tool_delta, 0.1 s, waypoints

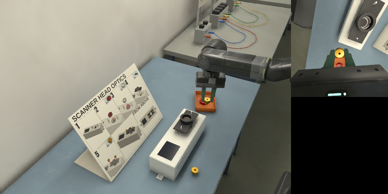R 241 689 860, 0 100 0, -100 0 9, 26. Base. Camera 1666, -2 62 79, 100 3 0

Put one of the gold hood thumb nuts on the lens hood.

R519552501499500414474 B499500500
